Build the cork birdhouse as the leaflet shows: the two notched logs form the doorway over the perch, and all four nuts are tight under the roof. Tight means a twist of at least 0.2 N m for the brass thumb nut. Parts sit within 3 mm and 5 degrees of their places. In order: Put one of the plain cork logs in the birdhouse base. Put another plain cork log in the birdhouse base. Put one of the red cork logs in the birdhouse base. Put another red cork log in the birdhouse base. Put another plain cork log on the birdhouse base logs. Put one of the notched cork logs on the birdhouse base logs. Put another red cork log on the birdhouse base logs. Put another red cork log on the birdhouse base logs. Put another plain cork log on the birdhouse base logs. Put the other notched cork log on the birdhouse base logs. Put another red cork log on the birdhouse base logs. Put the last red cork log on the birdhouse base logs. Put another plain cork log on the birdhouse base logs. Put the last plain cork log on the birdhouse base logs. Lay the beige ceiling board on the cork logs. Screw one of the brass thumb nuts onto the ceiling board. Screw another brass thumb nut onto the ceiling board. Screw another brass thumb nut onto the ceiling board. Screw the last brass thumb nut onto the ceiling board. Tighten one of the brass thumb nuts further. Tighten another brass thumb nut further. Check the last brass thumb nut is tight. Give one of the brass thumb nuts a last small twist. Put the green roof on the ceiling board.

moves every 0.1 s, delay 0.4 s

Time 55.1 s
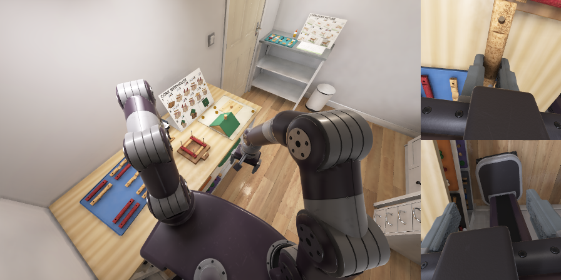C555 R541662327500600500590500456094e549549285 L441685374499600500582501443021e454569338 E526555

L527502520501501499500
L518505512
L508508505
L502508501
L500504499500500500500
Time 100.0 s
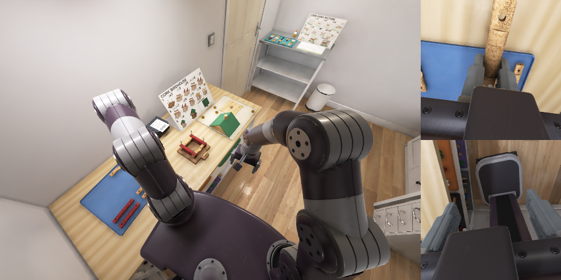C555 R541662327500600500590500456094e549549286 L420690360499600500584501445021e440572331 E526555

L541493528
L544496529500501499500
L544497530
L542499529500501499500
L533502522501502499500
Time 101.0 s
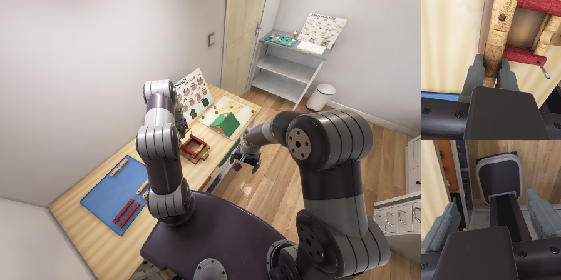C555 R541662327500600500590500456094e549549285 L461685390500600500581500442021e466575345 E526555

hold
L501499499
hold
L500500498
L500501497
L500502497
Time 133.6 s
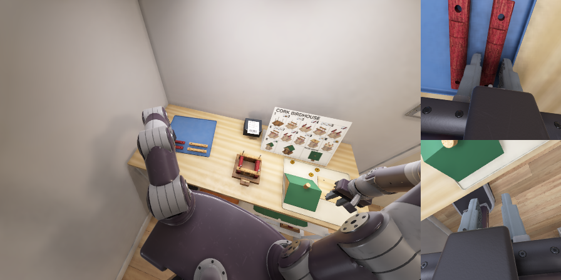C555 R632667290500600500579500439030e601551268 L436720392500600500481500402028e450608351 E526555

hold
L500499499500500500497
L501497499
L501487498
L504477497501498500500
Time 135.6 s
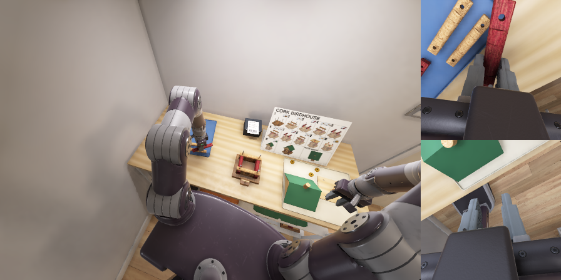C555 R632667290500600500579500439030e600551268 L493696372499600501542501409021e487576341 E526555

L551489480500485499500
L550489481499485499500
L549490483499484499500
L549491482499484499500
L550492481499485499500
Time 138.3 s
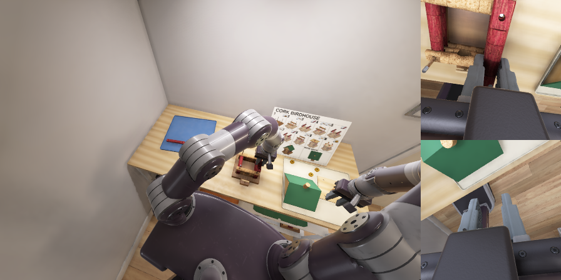C555 R632667290500600500579500439030e600551268 L571689345500600500596500470021e531582318 E526555

L499503500
L498505500
L498506500
L498503499
hold
hold
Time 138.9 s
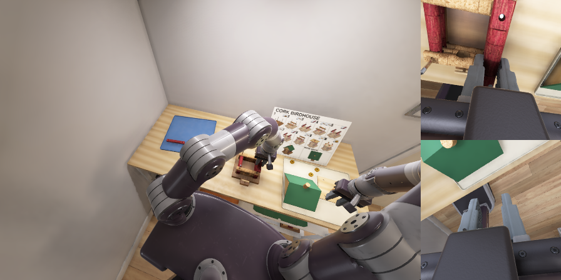C555 R632667291500600500579500439030e600551268 L571691345500600499596500471021e531583319 E526555

L499511499
L499523499
L499521499
L499513499501500499515
L499506499501500499509
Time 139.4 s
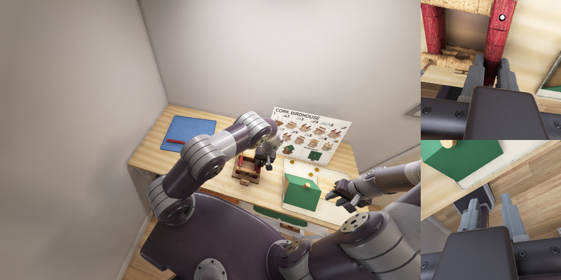C555 R632667291500600500579500439030e600551268 L571694345500600499596500471021e532586319 E526555

hold
hold
L498495500
L497479501
L494464501500501500500
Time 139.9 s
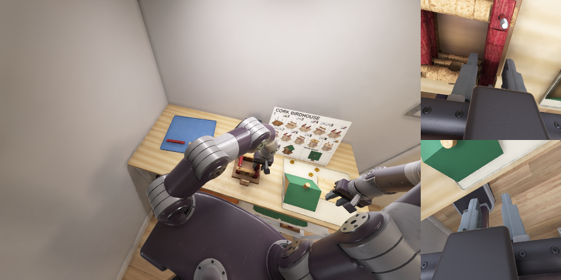C555 R632667290500600500579500439030e600551268 L571701344500600500596500471030e533591319 E526555

L484467506500505500500
L473477513500508500500
L460488519499512501500
L450496523500515501503
L447500523500515500500
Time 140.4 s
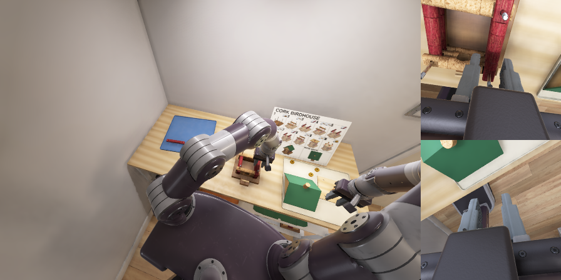C555 R631667291500600500579500439030e600551268 L568690346500600500595500468030e529581319 E526555

L447501521500515501496
L447503520500516501500
L449506519500516501500
L449508520501515501500
L449508521501515501500
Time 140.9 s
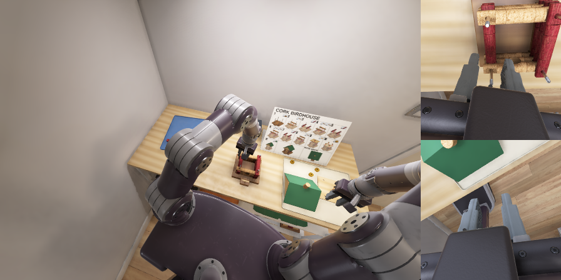C555 R632667290500600500579500439030e600551268 L543687357500600500583500444029e515574327 E526555

L448508520500516501500
L447508520500516501500
L449508520501515500500
L450509520501515500500
L450510520501515501500
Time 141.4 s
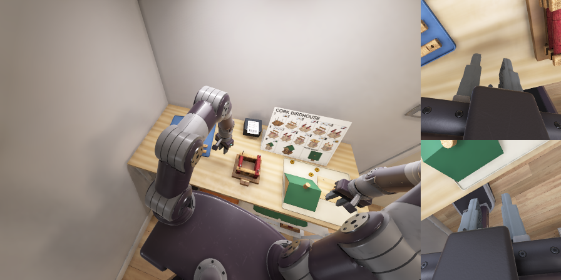C555 R632667290500600500579500439030e600551268 L518691368500600500565500424029e503574335 E526555

L451510520501515501500
L450510520501516501500
L449511521501516501500
L450511522500515501500
L451510523500515501500
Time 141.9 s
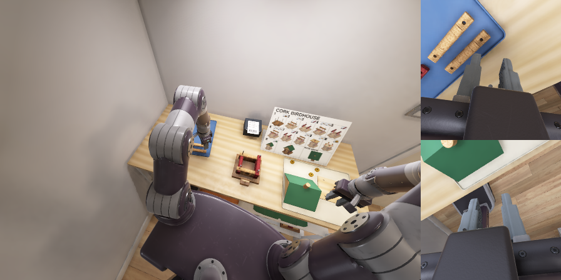C555 R632667290500600500579500439030e600551268 L489697380501600500537499407029e483580345 E526555

L451509522501515501500
L450509520501516501500
L450509520501516501500
L452509520501514501500
L461510517501512501500
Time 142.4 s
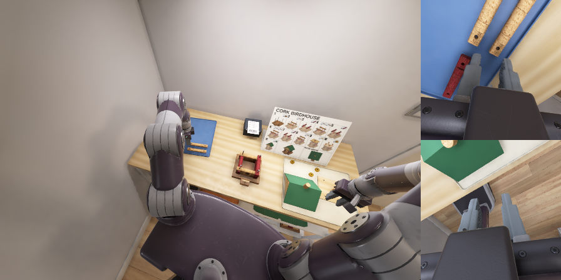C555 R632667290500600500579500439030e600551268 L462703392501600499509499400029e466590351 E526555

L471512513501509501500
L484513507501505501500
L494513502
L498507501
L500502499501500500500
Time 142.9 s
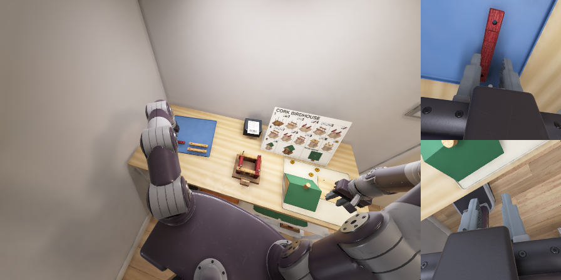C555 R632666290500600500579500439030e601551268 L440709402500600499484499401029e453605353 E526555

L500499499
hold
hold
hold
L501499498
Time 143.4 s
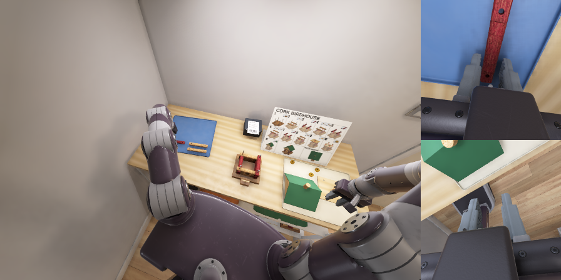C555 R632667290500600500579500439030e601551268 L438713403500600500482500402029e452609353 E526555

L502499498
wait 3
L501506498500501500500
L501512498
L501515499
L500514499
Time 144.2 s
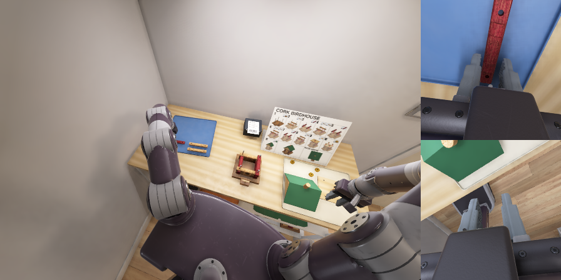C555 R632667290500600500579500439030e601551268 L438713403500600500482500402029e452609353 E526555

L500509498
L500504498501500500491
hold
hold
L500499499500500500496
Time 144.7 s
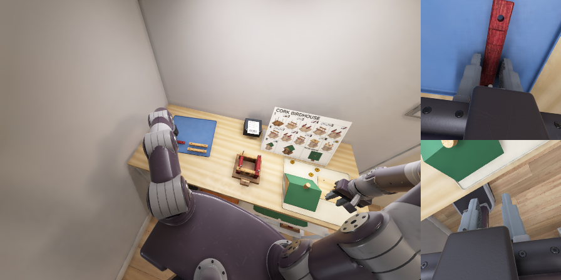C555 R632667290500600500579500439030e601551268 L439720403500600500481500402029e452616353 E526555

hold
hold
L500496499
L501487498
L505477496500502500500
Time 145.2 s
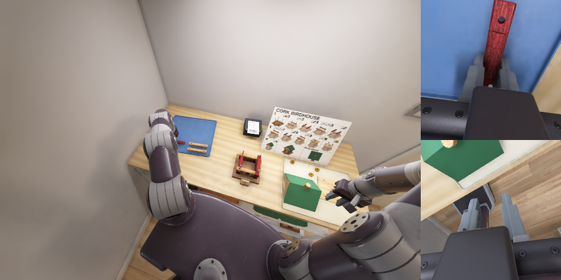C555 R632667290500600500579500439030e601551268 L439721403500600500481500402021e452616353 E526555

L519474491500508500500
L535477486499515500500
L546481481499519500500
L550485479499521500500
L549486479499522500500
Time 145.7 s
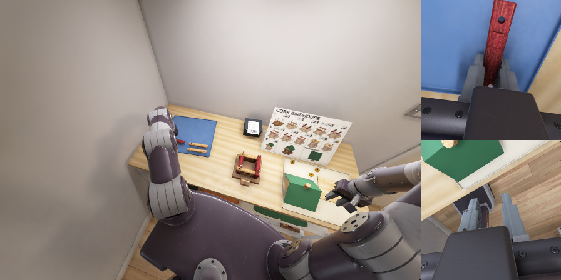C555 R632667290500600500579500439030e601551267 L439716402500600501480501402021e453610353 E526555

L548486480499521499500
L547486481499521499500
L547487481500521499500
L548488479499521499500
L548487479499522499500
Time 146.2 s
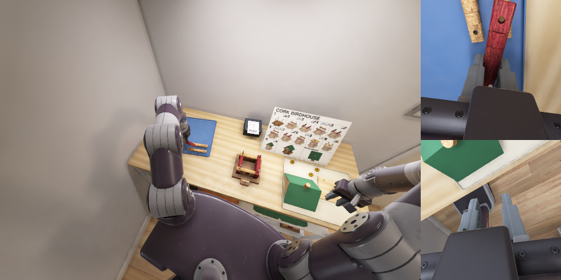C555 R632667290500600500579500439030e600551268 L463706393499600501447500415021e467593351 E526555

L549486478499522499500
L549485479500521499500
L550485479500521499500
L550485479499521500500
L551485479499522500500
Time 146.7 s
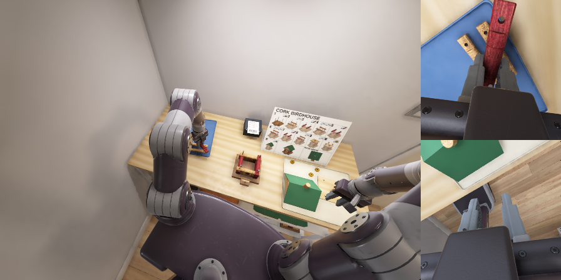C555 R632667290500600500579500439030e600551268 L492699382500600501416500446021e487581345 E526555

L550486480499521499500
L549487479499521499500
L549487478499522499500
L548488477499522499500
L545490478499520499500
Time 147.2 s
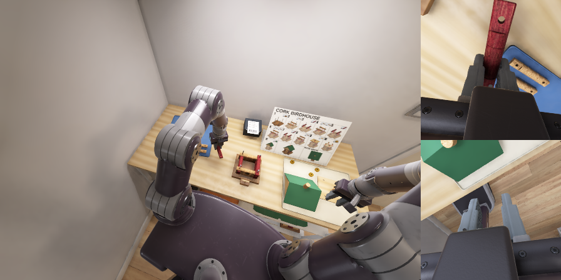C555 R632667290500600500579500439030e600551268 L519691371499600501401499483021e504574335 E526555

L535496483500516499500
L523503489500511499500
L511509495500506499500
L502512498
L499507499
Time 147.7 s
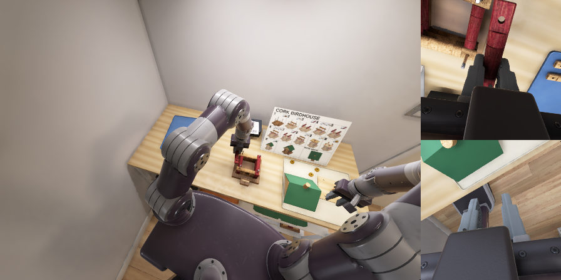C555 R632667290500600500579500439030e600551268 L545685359500600500402499522021e517573327 E526555

hold
L499499499
R499499499
hold
hold
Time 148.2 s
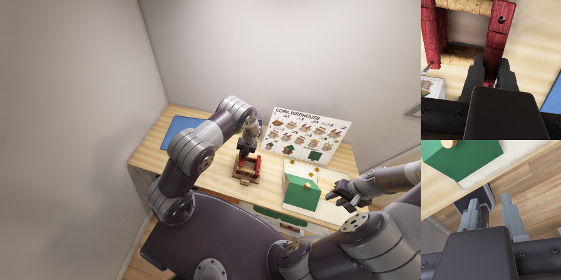C555 R632667290500600500579500439030e600551268 L549689357500600500404500529021e519577326 E526555

L498499501
L497499501
hold
hold
hold
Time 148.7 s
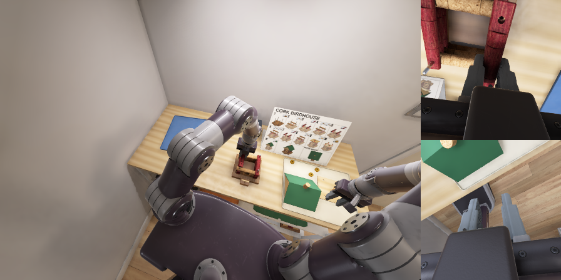C555 R632667290500600500579500439030e600551268 L549689357500600500404500529021e519577327 E526555

L499501499499499496500
L500503499497499493500
L499505500498500494500
L498506500
L498507500
L499506499
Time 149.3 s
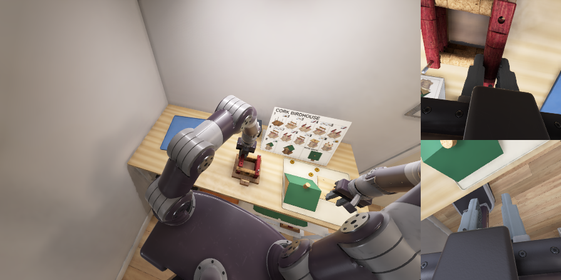C555 R632667290500600500579500439030e600551268 L549690357504600499404504528021e518577328 E526555

L499503499
hold
hold
L498511500
L498523500
